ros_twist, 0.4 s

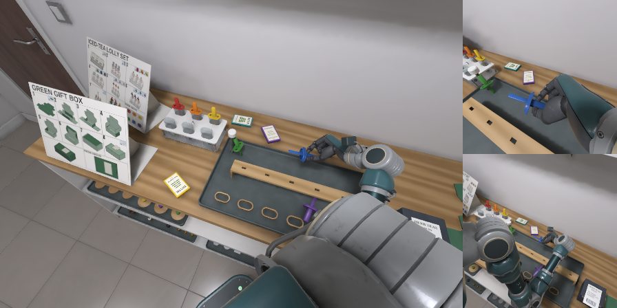R 295 -496 1014, 43 43 -79, 72 -69 1, 6, tips 16 31 124, 16 58 125, 7 45 62, -10 43 56, -22 42 51. Base. Head -34 54. Camera 110 -46 1589, 48 -33 -81, -57 -82 0

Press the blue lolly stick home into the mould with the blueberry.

twist: {linear: {x: 0.064, y: 0.058, z: 0.047}, angular: {x: -0.41, y: 0.02, z: 0.19}}
gripper: {position: 0.000}
thumb: {thumb_x: 0.000, thumb_y: 0.000, thumb_z: 0.000}
index: {index_x: 0.000, index_y: 0.000, index_z: 0.000}
middle: {middle_x: 0.000, middle_y: 0.000, middle_z: 0.000}
ring: {ring_x: 0.000, ring_y: 0.000, ring_z: 0.000}
little: {little_x: 0.000, little_y: 0.000, little_z: 0.000}
cmd_vel: {linear: {x: 0.000, y: 0.000}, angular: {z: 0.000}}
head: {pan: 0.00, tilt: 0.00}
